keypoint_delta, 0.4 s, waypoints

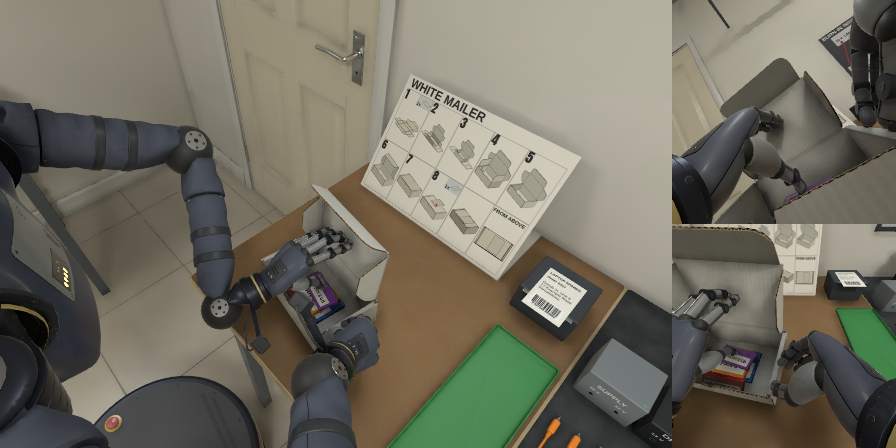R 9 687 357, -32 82 48, 88 7 47, 25, tips 17 26 123, 21 65 125, 4 67 125, -13 70 122, -28 72 109. L -2 672 490, 75 49 44, -42 87 -24, 96, tips 16 8 123, 21 -106 124, 4 -106 125, -13 -106 122, -28 -103 103. Base. Camera 1569, 1 75 67, 100 -1 0

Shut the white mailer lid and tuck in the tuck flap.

R500507503495500496509501503t496496502i500506501m500502501r500500500l500500500 L501503501499501498501502499t502508496i500501501m500500500r500500500l500499499 B500500500
